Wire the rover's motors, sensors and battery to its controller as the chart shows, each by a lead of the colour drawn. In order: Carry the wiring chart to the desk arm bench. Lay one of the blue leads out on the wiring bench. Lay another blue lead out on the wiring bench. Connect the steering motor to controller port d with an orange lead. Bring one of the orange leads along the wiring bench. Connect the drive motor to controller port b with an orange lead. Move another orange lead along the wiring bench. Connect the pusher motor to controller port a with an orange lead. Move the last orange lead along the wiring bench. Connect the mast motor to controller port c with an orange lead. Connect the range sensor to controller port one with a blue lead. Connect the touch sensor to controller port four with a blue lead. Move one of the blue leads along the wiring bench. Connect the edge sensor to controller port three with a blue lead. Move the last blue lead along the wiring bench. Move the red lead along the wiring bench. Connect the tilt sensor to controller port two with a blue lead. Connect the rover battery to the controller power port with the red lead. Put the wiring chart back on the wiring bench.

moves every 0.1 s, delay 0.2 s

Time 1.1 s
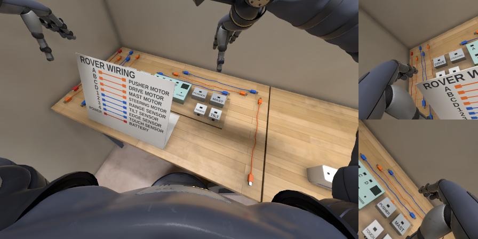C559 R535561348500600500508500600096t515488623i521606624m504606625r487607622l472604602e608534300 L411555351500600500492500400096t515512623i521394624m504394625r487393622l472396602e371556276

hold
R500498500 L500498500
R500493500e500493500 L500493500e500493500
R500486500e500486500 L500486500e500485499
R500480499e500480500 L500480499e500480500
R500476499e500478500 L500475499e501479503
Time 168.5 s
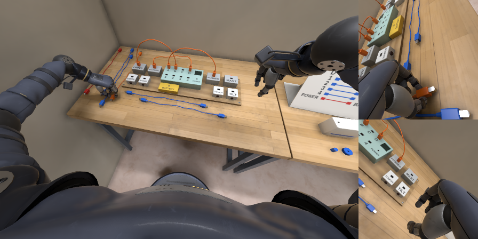C559 R570576327508600499508500600017t515525625i515570625m506543574r490540566l478539560e634552270 L412631367500600500401500484003t516466623i516439625m506456572r490460563l479461557e382572289

L500498499t501489497i502512497m500500497r500500497l500500498
L498488496t501486495i502514495m500500497l500500498
L496476492t501485495i502515495m500500497r500499497l500499498
L495465488m500500497l500499498
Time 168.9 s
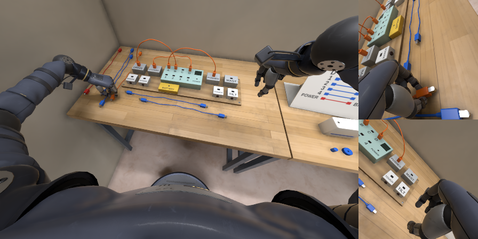C559 R570576327508600499508500600017t515525625i515570625m506543574r490540566l478539560e634552270 L412630366500600500401500484003t515466624i516439625m507456568r490460560l479460554e382572289

L494457485500499500500m500500497e486480486
L493452484t501485495m500499498r499499499l500499499e486477484
L493451483
L492451482
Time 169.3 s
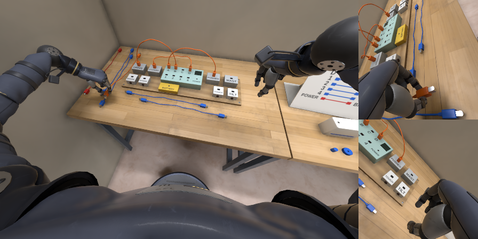C559 R570577327508600499508500600017t515525625i515570625m506543574r490540566l478539560e634553270 L409614361500600501402500483003t515465624i516439625m507456563r490459557l478459551e375564281

L492450482499499500500r500498499
L492450482
L493450481500499500500
L493451481500499500500
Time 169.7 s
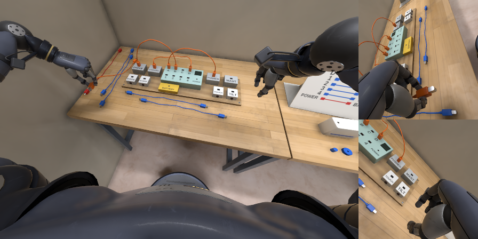C559 R570577327508600499508500600017t515525625i515570625m506543574r490540566l478539560e634553270 L406595354500600501402500482003t515465624i516439625m507455563r490458556l478458551e372558276

L494450481499498500500
L496450481499497500500
L500451480499497500500
L507453479500494500500
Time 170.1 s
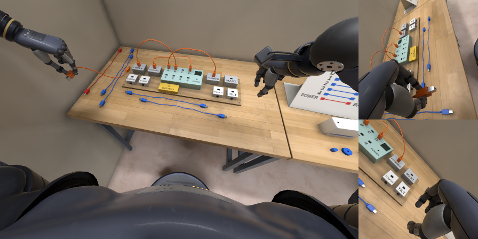C559 R570577327508600499508500600017t515525625i515569625m506543574r490540566l478539560e634553270 L403573346500600501402500480003t515465624i516439625m507455563r490457556l478458551e370553272

L516456479500491500500
L529464480499488499500e500492496
L540473482499486499500e500492497
L547486487500484500500
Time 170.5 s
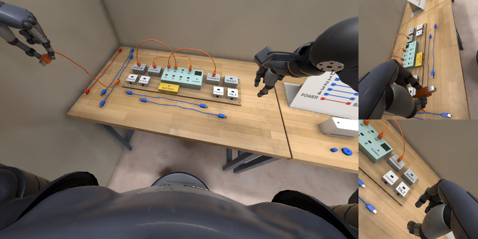C559 R570577327508600499508500600017t515525625i515570625m506543574r490540566l478539560e634553270 L406553337499600501404500471003t515465624i516439625m507455563r490457556l478458551e369549270

L551496491500483500500
L553504493500484499500
L552508495500484499500
L552512496500484499500
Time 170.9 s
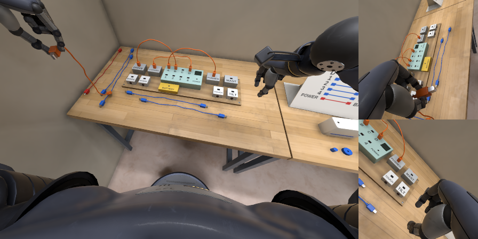C559 R570577327508600499508500600017t515525625i515570625m506543574r490540566l478539560e634553270 L429546330499600500415499447003t515465624i516439625m507455563r490457556l478458551e370547273

L551515497500485499500
L550519498500486499500
L549521499500487499500e518498532
L548524499500487500500e522497535
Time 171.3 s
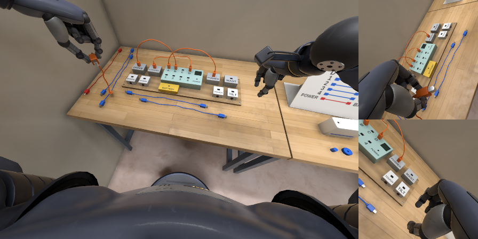C559 R570577327508600499508500600017t515525625i515570625m506543574r490540566l478539560e634553270 L448550329500600500428500431003t515465624i516439625m507455563r490457556l478458551e373547281

L547526499500487500500
L546528499500488500500
L545530499500489499500
L543532497500489499500
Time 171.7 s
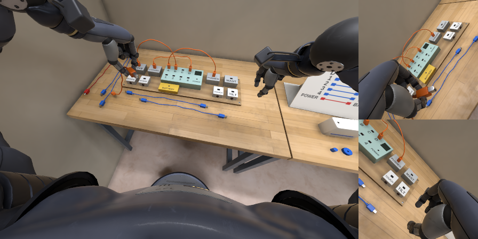C559 R570577327508600499508500600017t515525625i515569625m506543574r490540566l478539560e634553270 L470561328499600500443500418003t515465624i516439625m507455563r490457556l478458551e383546296

L542532496500489500500
L541533495501490500500
L540535493501491500500
L538536491500492500500
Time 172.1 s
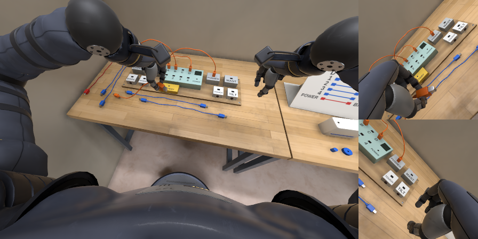C559 R570577327509600499508500600017t515525625i515570625m506543574r490540566l478539560e634553270 L489574327500600499457499410003t515465624i516439625m507455563r490457556l478458551e400549312

L536537490500493500500i503516494
L534539489500494500500e542519513
L533540488500494499500e540520509
L531541487501495499500
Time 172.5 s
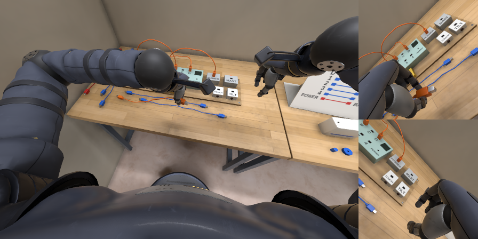C559 R570577327509600499508500600017t515525625i515570625m506543574r490540566l478539560e634553270 L506590324500600500468500405003t515465624i516439625m507455563r490457556l478458551e421556322

L530542487501496500500
L528542489500497500500
L526541490500497500500
L522538492e525520495
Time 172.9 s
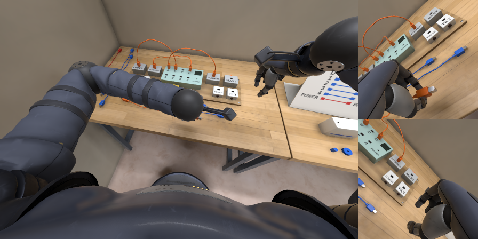C559 R570577327508600499508500600017t515525625i515570625m506543574r490540566l478539560e634553270 L521611318500600500476500403003t515465624i516440625m507455563r490457556l478458551e442569324

L517533493500499500500e519516495
L512526496500499499500e512513495
L508520497
L505511499
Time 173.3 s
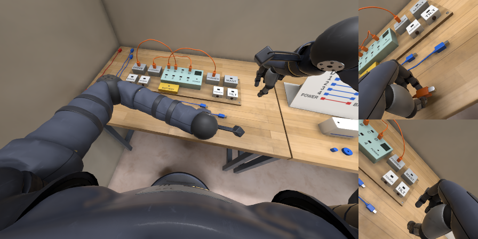C559 R570577327508600499508500600017t515525625i515569625m506543574r490540566l478539560e634553270 L529625315499600500479500402003t515465624i516440625m507455563r490457556l478458551e450575322

hold
hold
hold
hold
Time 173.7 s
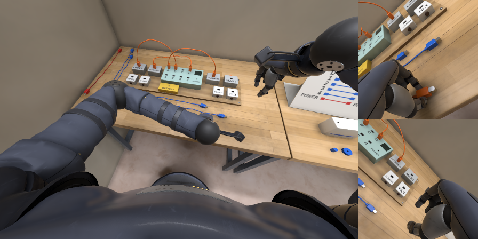C559 R570577327508600499508500600017t515525625i515570625m506543574r490540566l478539560e634553270 L532631314500600500479500402003t515465624i516440625m507455563r490457556l478458551e452579321

hold
L499500499
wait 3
Lt501492498i501508498
Lt499500500i500501500
Lt500501500i500499500
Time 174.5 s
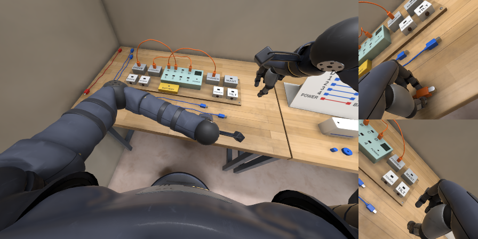C559 R570577327508600499508500600017t515525625i515570625m506543574r490540566l478539560e634553270 L532631314500600500479500402003t515465624i516439625m507455563r490457556l478458551e452579321

Lt500503500i500498500
Lt500503500i500497500
hold
Lt500503500m500501503r500502502l500501502
